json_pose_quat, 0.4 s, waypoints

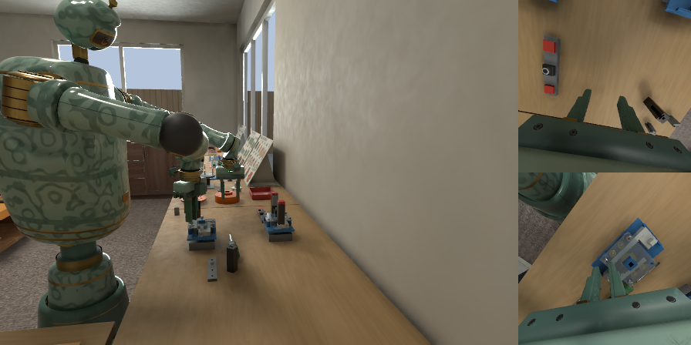R 346 -3 883, -1 0 -100, 50 86 0, 16. L 472 267 874, 0 0 -100, -100 -5 0, 48. Base. Camera 455 -958 1216, 11 97 -20, 99 -11 1
{"right": {"position": [0.346, -0.003, 0.883], "rotation": [0.005, -0.261, -0.965, 0.000], "gripper": 0.016}, "left": {"position": [0.472, 0.267, 0.874], "rotation": [0.001, 0.725, -0.689, 0.001], "gripper": 0.048}, "base": [0.000, 0.000, 0.000]}

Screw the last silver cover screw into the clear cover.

{"right": {"position": [0.367, -0.047, 0.888], "rotation": [0.005, 0.130, -0.991, 0.001], "gripper": 0.021}, "left": {"position": [0.471, 0.267, 0.873]}}
